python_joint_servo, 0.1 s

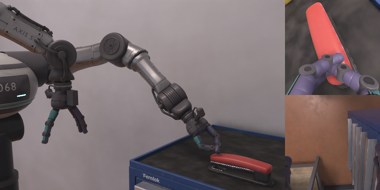R joints 134 -4 46 89 -34 -58 -33, 324 9 112, 0 0 -100, 0 100 0, 83, tips 0 -50 96, 8 49 97, -8 49 97. L joints 111 22 12 63 106 0 -77, 555 277 55, 77 0 -64, -38 -81 -45, 0, tips 0 -2 90, 8 6 95, -8 1 96. Torso joints 408. Camera 872 -382 307, -63 76 -17, 77 64 0
right.servo_j([2.337, -0.072, 0.794, 1.546, -0.599, -1.019, -0.578])
right.gripper.move(0.083)
right.move_thumb(0.000, -0.050, 0.096)
right.move_index(0.008, 0.049, 0.097)
right.move_middle(-0.008, 0.049, 0.097)
left.servo_j([1.935, 0.380, 0.214, 1.095, 1.858, 0.007, -1.350])
left.gripper.move(0.000)
left.move_thumb(0.000, -0.002, 0.090)
left.move_index(0.008, 0.006, 0.095)
left.move_middle(-0.008, 0.001, 0.096)
torso.move(0.408)

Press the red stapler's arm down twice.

right.servo_j([2.336, -0.072, 0.794, 1.543, -0.598, -1.022, -0.580])
left.servo_j([1.925, 0.413, 0.282, 1.086, 1.837, 0.054, -1.387])
left.move_thumb(0.000, 0.002, 0.092)
left.move_index(0.008, 0.000, 0.098)
left.move_middle(-0.008, -0.001, 0.098)
